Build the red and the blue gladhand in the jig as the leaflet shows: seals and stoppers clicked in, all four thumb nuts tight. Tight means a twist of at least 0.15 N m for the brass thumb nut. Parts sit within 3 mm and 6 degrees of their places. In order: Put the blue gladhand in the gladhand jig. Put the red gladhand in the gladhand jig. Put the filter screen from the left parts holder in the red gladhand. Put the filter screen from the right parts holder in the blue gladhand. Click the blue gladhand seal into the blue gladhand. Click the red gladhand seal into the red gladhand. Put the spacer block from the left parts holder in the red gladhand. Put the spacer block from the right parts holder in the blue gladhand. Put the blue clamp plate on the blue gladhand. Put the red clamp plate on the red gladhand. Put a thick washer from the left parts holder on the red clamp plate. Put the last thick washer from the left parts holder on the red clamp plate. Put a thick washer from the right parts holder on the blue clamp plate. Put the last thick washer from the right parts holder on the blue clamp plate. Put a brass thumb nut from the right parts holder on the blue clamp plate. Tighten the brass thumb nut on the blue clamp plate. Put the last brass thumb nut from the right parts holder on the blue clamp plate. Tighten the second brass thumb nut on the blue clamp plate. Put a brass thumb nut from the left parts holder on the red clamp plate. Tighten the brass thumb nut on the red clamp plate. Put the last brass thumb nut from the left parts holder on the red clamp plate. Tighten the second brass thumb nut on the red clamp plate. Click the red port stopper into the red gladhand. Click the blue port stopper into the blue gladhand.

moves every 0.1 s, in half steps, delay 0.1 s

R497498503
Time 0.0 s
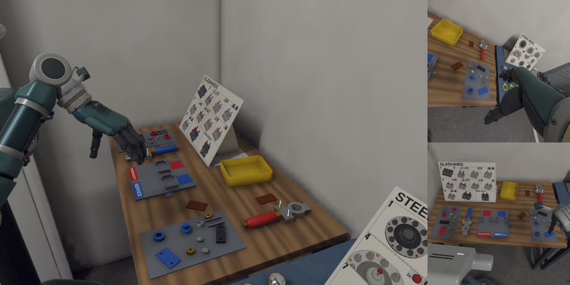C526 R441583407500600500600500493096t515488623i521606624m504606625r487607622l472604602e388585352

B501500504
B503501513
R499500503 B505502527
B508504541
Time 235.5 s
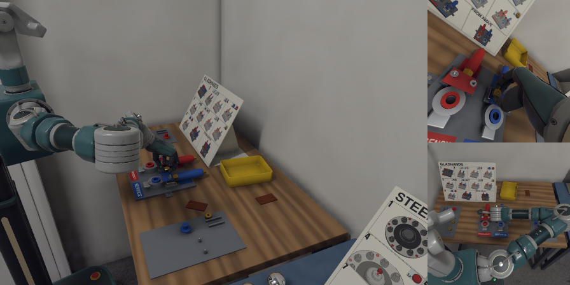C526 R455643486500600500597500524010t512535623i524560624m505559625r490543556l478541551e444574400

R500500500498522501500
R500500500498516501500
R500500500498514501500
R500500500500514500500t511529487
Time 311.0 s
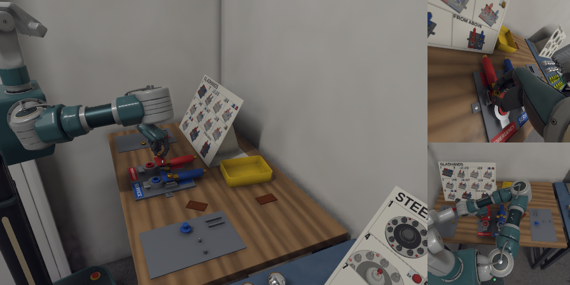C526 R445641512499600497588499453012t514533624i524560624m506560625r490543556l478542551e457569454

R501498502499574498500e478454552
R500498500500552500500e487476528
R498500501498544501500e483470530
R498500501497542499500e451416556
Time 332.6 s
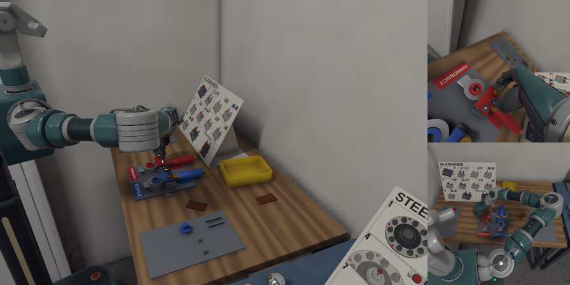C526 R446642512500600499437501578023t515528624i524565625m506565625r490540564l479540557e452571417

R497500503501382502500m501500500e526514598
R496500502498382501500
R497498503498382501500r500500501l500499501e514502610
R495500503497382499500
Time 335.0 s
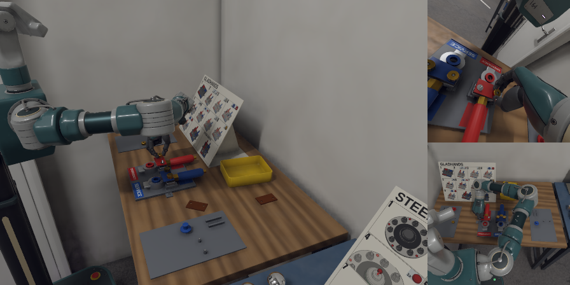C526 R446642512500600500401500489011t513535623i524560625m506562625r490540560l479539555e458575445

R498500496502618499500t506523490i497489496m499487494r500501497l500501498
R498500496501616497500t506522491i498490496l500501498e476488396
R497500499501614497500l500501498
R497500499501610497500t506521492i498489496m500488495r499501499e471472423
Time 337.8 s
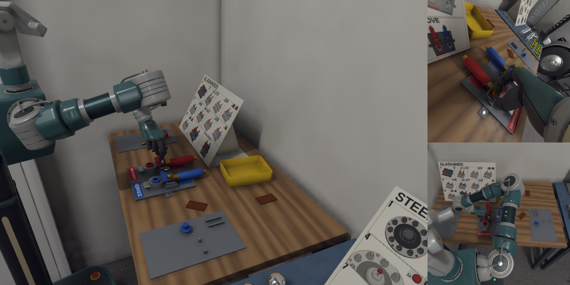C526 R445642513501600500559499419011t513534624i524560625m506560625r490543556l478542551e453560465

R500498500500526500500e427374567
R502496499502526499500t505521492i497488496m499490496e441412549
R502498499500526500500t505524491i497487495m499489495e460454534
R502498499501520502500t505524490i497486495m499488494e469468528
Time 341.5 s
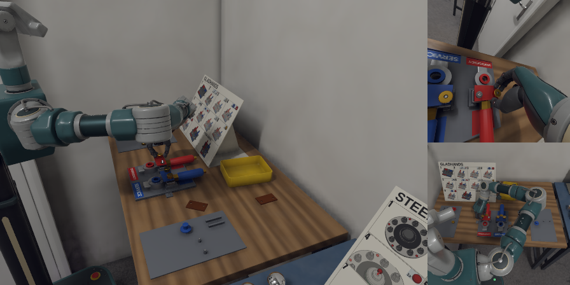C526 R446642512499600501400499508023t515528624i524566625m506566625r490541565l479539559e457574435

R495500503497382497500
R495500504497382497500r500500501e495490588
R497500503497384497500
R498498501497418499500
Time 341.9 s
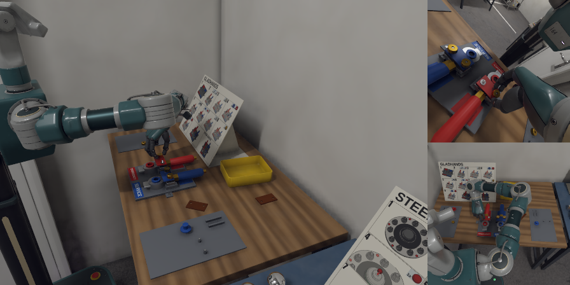C526 R445642513499600500432500427023t515528624i524566625m506566625r490540566l479539559e457573457

R498498501499460498500
hold
hold
hold
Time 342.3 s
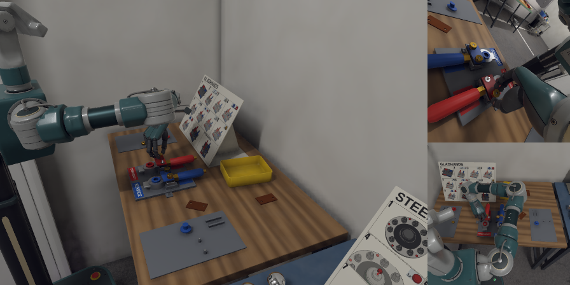C526 R446642513499600500446500416023t515528624i524566625m506566625r490540566l479539559e456573460

R498500501499502498500t500503500i500496500m500497500
R497500499499504498500t500504500m500496500
R497500499499506498500i500496500
R497500499500506500500t500503500i500497500m500496500
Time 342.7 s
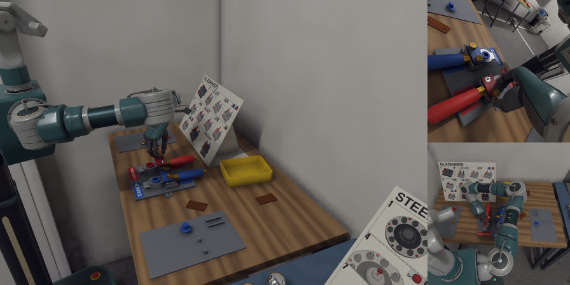C526 R446642513500600500445500417017t515531624i524562625m506563625r490540566l479539559e456573460

R498498501500512500500t501510497i499495498m500496498r500500499l500500499
R498498501500522500500t502522492i498490496m500491496r500500497l500500497e501500493
R497500499502556499500t504532486i497486494m499487493
R498500496502592499500t504530487r500500497e506502447
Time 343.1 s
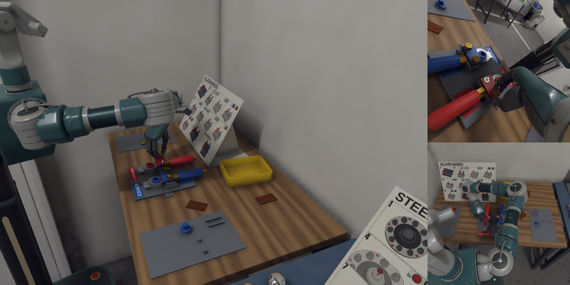C526 R446642513500600499435500424013t515533624i524560625m506561624r490540564l479540557e457573459

R500500496502612499500t504530487i498485495m499485493r500500497l501501498
R500498496500616500500l501501498
R499500498502616499500t506529487r500500497l501501498e497504402
R499500498502618499500t507527488i497489495r500500497l500500498
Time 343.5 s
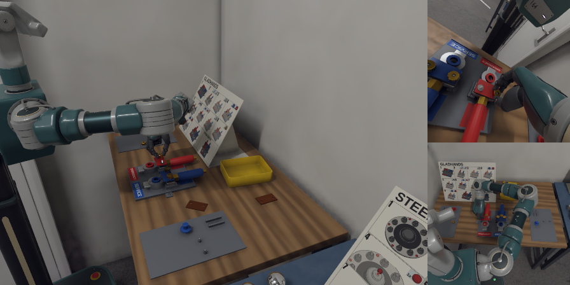C526 R446642512500600499401500489010t511535623i525558624m506561625r490540561l479540555e458574445

R499500498502618499500t508523490i497491496m500488494l500500498e484492397
R499500498502616499500t508521492i497492497m500489495r500501497l500500498
R497500499501614497500t508519493m500488495l500501498
R497500499501610497500i497489496e470476417
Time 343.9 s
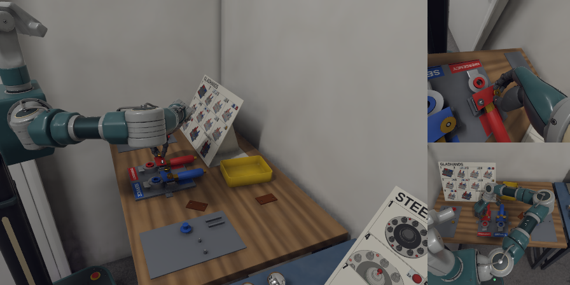C526 R446642512500600499423500564011t513535623i524560625m506562625r490541558l479541552e455573425

R497500499501596497500r499501499e474458448
R497500499501578497500t505519493i498488496
R497500499501566497500
R497500499501562497500t503521492r500502499
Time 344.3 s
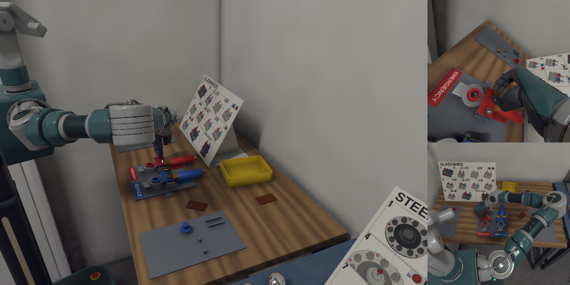C526 R446642512500600499475500597012t516534623i524561625m506561625r490542556l478541551e450566414

R496500500499560498500e494494487
R496500500499560498500e500524485
R496500500500562500500e503546483
R495500503500570500500t504519493e509554496
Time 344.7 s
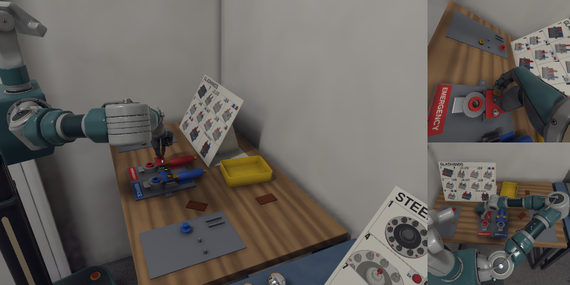C526 R446642512500600499516501599011t515535623i524560625m506561625r490543556l478541551e449564412

R495500503502584499500e515566517
R495500504501596497500
R495500504501608497500
R495500504500614500500t503518493i497490496m499490495
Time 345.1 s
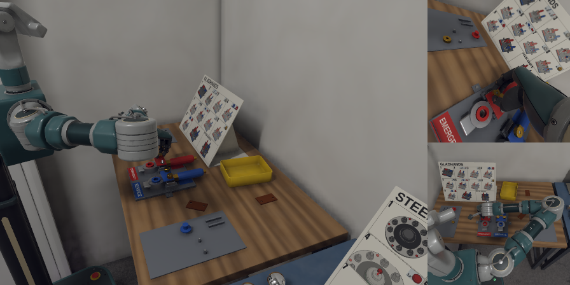C526 R445642512500600500575500566012t516534624i524560625m506561625r490543556l478541551e453576419

R495500504500616500500e530498627
R497500503500616500500
R497500503499616498500t504520492i498490496e509486630
R497500503497616499500t505524491i498488496m500489495e496456625
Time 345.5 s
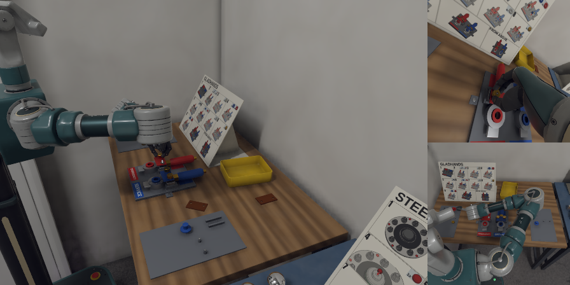C526 R445642512499600501600501502012t515533624i523559625m505560624r490543556l478541551e457576437

R496500502497616499500t505526489i498488495m500488494e484424618
R496500502497610499500t505527488i498487495m500487494e476418597
R496498502500580500500t505526489e478440563
R496498502500548500500
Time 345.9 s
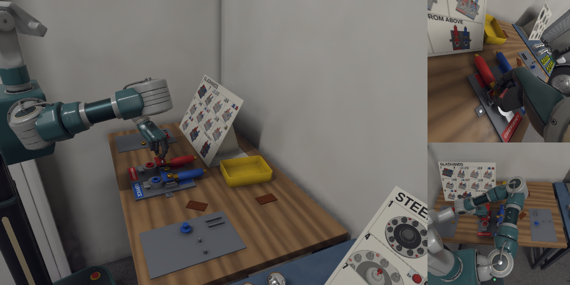C526 R445642513501600500574499433011t515534623i524559625m505560624r490543556l478541551e455565459

R497498499499530503500e495492513
R497500499499524503500t504524490i498488495m501488494e495492513
R490502502499522503500t504522491i498489496e477452532
R492502502498522501500t504521492m500489495e437382564
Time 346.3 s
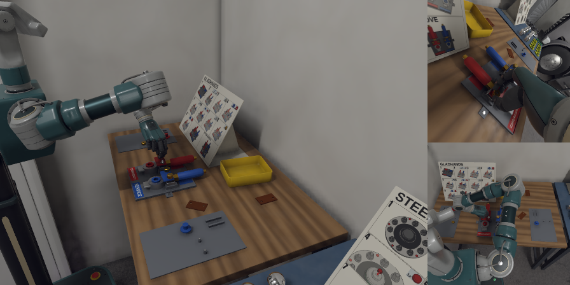C526 R445642513500600500557500418011t515534623i524559625m506561624r490543556l478541551e452558466

R498498501500526500500i497490496e427378567
R502496499501526497500t503520492m499489495e444422546
R501498497502526499500t503520493e464460532
R501498497500518500500e471472527
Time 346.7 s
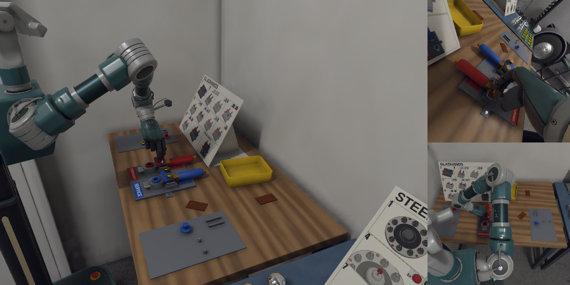C526 R445642513500600500544500410011t515534623i524560625m506561624r490543556l478541551e442542475

R500498500500510500500t504523491i498488496m500488494
hold
hold
hold
Rt504521492i498490496m499489495
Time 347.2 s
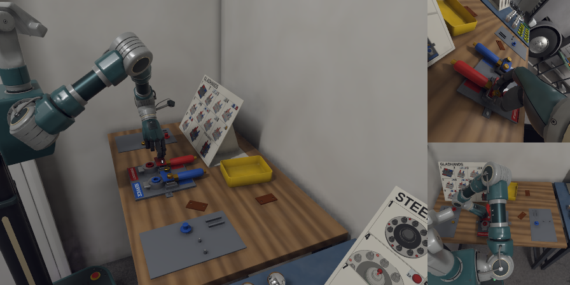C526 R445642513500600500538500407011t514534624i524559625m506561624r490543556l478541551e438538478

R498498501500496500500t502510497i499495498m500495498
R500498500500486500500t500499500i500501500m501500500e512510488
R499498498500452500500m501501500e530522464
R497500499498416501500t500499500i500501500m500502500e548538441
R496500500498394501500t500499500i500502500m500502500e559558418
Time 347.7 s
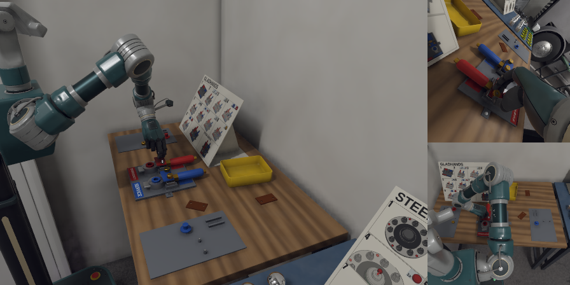C526 R445642513500600500556500417016t515531624i524560625m507562625r490543556l478541551e443542472

R496500500500390500500t499499500i500503500m500503500e558568405
R496500500500390500500t499499499m500501500e543552398
R496500500500388500500e528540394
R494500501500388500500
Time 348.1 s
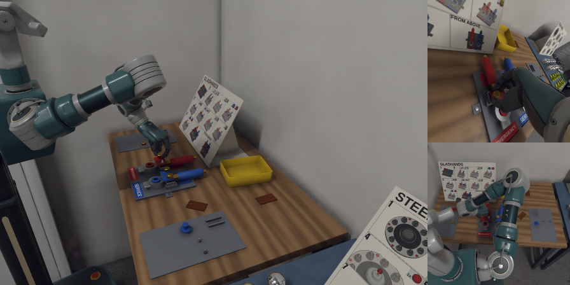C526 R446642513499600500595501469020t515529624i524563625m506565625r490543556l478541551e451551458

R496500500500388500500e512546364
R495500498500388500500e502560352
R498502496500390500500i500501500r500499502l500499502
R498500496500394500500t500499501m500501500r500498504
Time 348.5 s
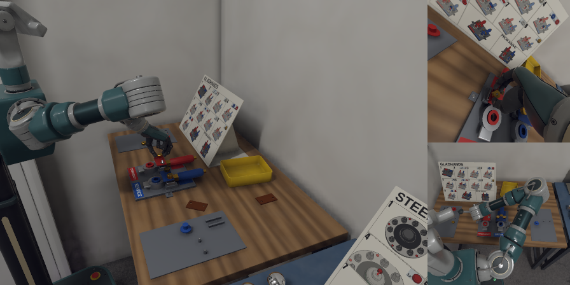C526 R445642512500600499585501552020t514529623i524563625m506564625r490543556l478541551e453561427

R497498499500400500500i500502500r500497505l500498505
R496498500501414502500t501499501r500499505l500499503e476488447
R498500501501430502500r500500504
R500500500501440502500r500501503l501500502
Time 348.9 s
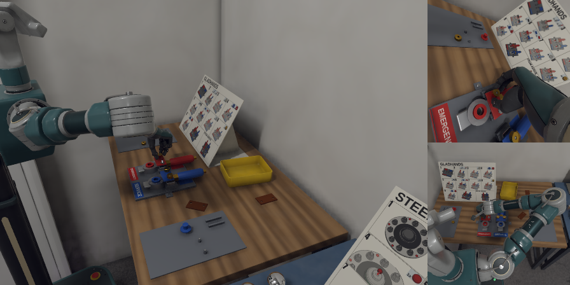C526 R445642512500600499543501590022t514528624i524565625m506565625r490540561l478539555e450561416

R500498500501444502500r500500502e492482497
R500496500500460500500r500500502
R498498501l500500502
R496500500500496500500r500499501
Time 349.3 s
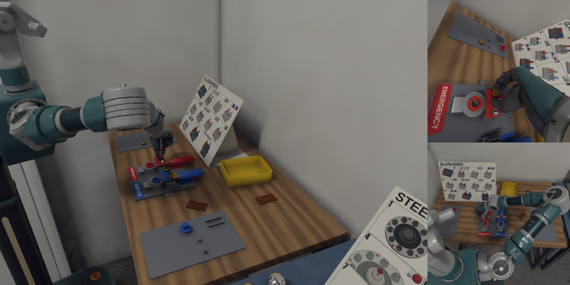C526 R446642512500600500507500600023t515528624i524566625m506565625r490541564l479539557e448556415

Rm500501501r500499501
Rl500500501
hold
hold
R495500503e502510495
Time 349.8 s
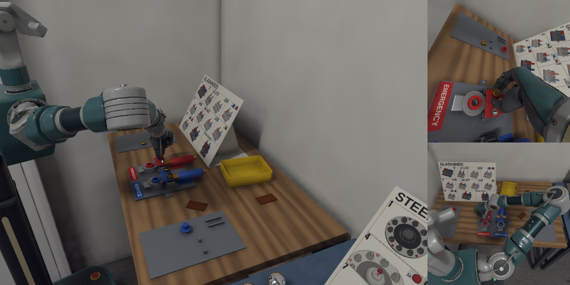C526 R446642512500600500505500600023t515528624i524566625m506566626r490540566l478539559e448557415

R494502505e504512498
Re503512497
hold
hold
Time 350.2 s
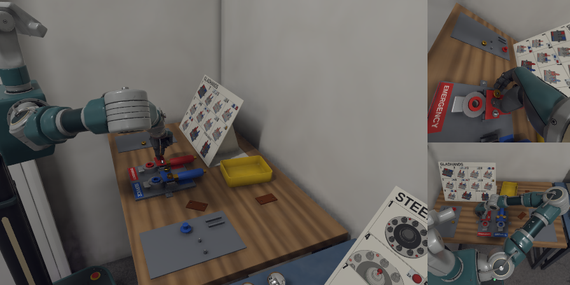C526 R445642512500600500505500600023t515528624i524566625m506566626r490540566l478539559e448558415

hold
Rt500505500i500497501m500494500
R496498502500502500500e501512493
R496500502500504500500t500505500i500495500m500494499e502518490
R496500500500506500500t500499500i500493500e501520488
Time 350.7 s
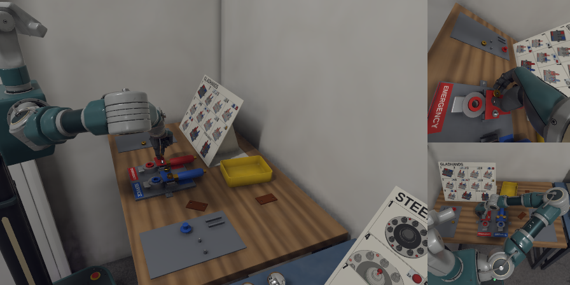C526 R445642512500600500506500600017t515531625i524563626m506562626r490540566l478539559e448559414

R496500500500512500500i500494500m500499500e500518491
R496500500500518500500t501508498i499497499m500495498
R496500500499528498500t502523492i498493496m499490495r500501498l501500498e503526492
R496500502499534498500t503532487i497486493m499484492r500500497
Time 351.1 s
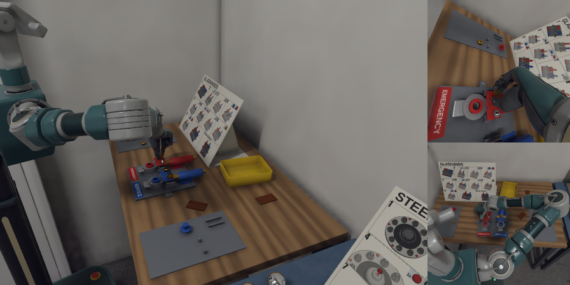C526 R445642512499600500515500599014t515532624i524559626m507561626r490540566l478539559e449562413

R496500502502540499500t503525490i498488495m499486493r500500497l501500497e506538493
R497500503502540499500t503522492i498490496m499487494r500500497
R496500502500540500500r500500497l501500498
R496500502500540500500t503523491m499486493r500500497l500500498
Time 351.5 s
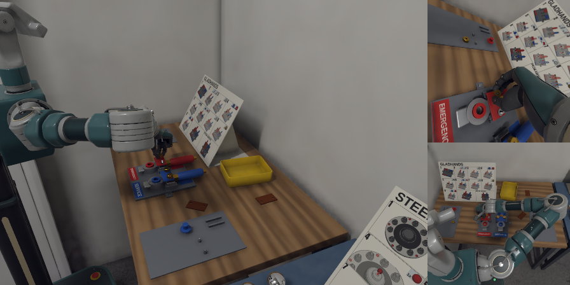C526 R445642512500600500541500591011t514533624i524558625m506561625r490540562l479539556e450569412

R496500502500540500500t503522492i498491497m500487494r500500497l500500498
R496500502502542499500l500500498
R496500502501540497500t504524491m500486494r500501497l500501498
R496500502499540498500t505525490i498490496m499485493l500501498
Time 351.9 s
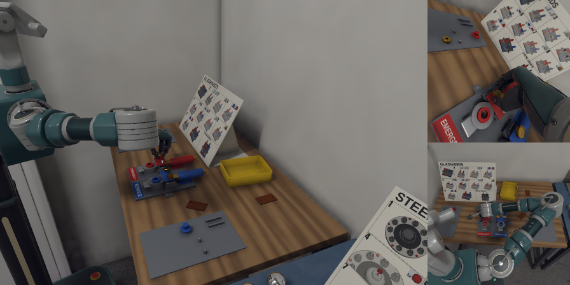C526 R445642512500600500568500574011t513533624i524558625m506561625r490540559l479540553e453570418

R496500502500540500500t506528488i497489495m499483492e511494539
R496500502500540500500t506529487i497488495m499482491r499501499l500501499
R496500502500540500500t507531486i497488495l500501499
R497500503500540500500i497487495m500482491r500501499
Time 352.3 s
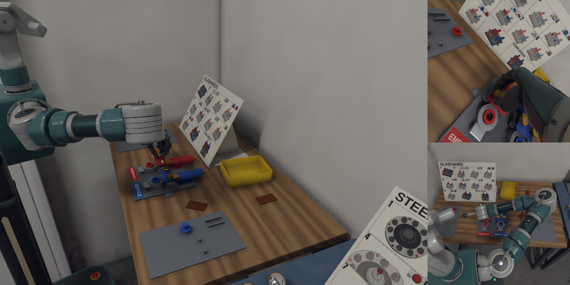C526 R445642513500600500583500555010t512534623i524558625m504560625r490541557l478541552e454570424

R496500502500540500500r500501499
R496498502500540500500
R496500502500540500500e506498546
R496500502500540500500
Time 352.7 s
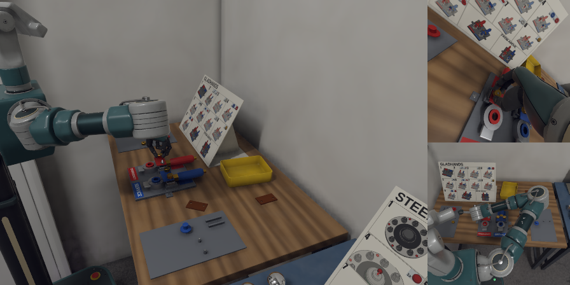C526 R445642513500600501595500530010t512535623i523558625m503560625r490542556l478541551e456570433

R496500502497542499500e504488551
R496500502498538501500
R498498501500526500500
R497498499500510500500
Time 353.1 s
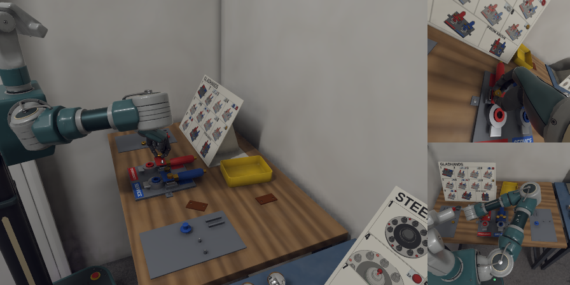C526 R445642513500600500600500504009t511535623i523558625m503560625r490542556l478541551e457569443

hold
hold
R498500501500516500500
R498500501500530500500e500498529
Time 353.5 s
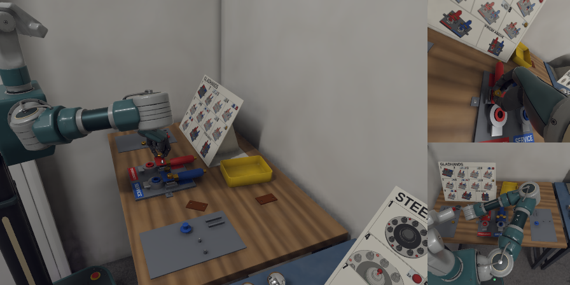C526 R445642513500600500600500502009t511535623i523558625m504560625r490542556l478541551e457569444

R498500501500538500500
R498500501500538500500t510529487i498486494r500501500
R497500499500538500500
R497500499500538500500e497496532
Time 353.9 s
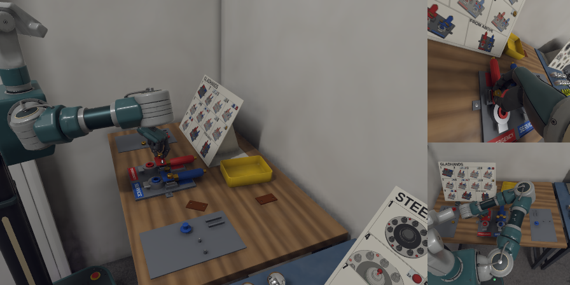C526 R445643513500600500597500477009t511535623i524557624m504560625r490543556l478541551e457570450

R498500501500538500500e495482533
R498500501500536500500
R496500502500524500500t512529486m501482490
hold
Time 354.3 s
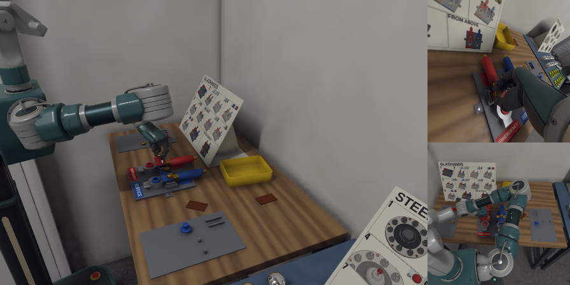C526 R445643513500600500589500454008t510535623i524556624m504560625r490543556l478541551e456568456

hold
hold
R500498500t506515495i497493497m503490495
R502496499t499499500i499499499m500502501
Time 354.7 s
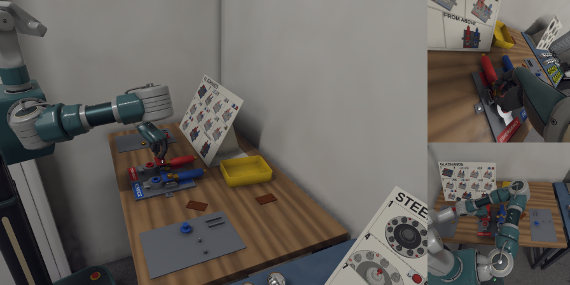C526 R445643513500600500588500452006t511537622i525558625m501557624r490543556l478541551e456568456

Rt499498500i499499500m500503501e497486499
R500496500t500498500i500501500m500503501
Rt501499500i500501500m500503500
Rt501499500i500502500m500503500
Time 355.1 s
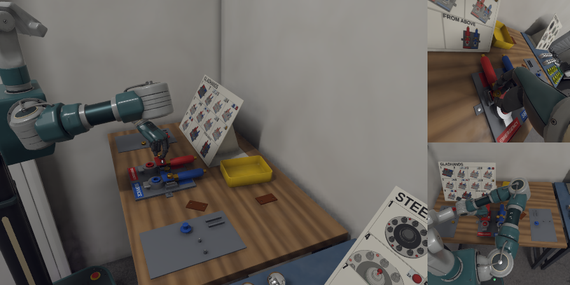C526 R445642513500600500588500452013t509533623i525559625m501561625r490543556l478541551e456567456

Rt503495500i500506500m502506500r500499502l500499501
R498498501t505494501i500508500m503504500r500498506l501498505
Ri499506500r500499505l500499504
Rt502498501i499502501m503501501r500499503l500499503
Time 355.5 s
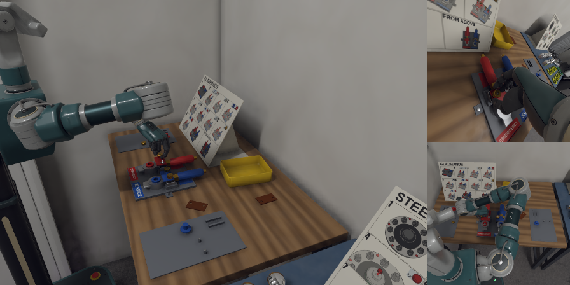C526 R445642513500600500588500452024t513528624i525566625m503566625r490541560l479540554e456566456

Rr500500502l500500502
R496498500500496500500m502500500r500500502
R496498500500470500500r500500502l501500502e499488483
R497498499500430500500m501500500r500500502
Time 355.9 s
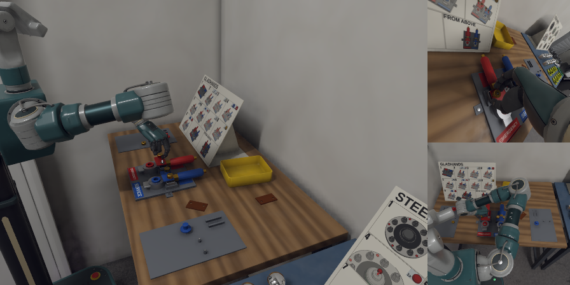C526 R445642513500600500589500454025t514526624i524567626m506566625r490541563l478540557e456566456

R497498497500400500500r500500502l500500502e499482417
R496500495498388501500
R497498497499386498500r500499501e489492380
R497498499500386500500r500499501
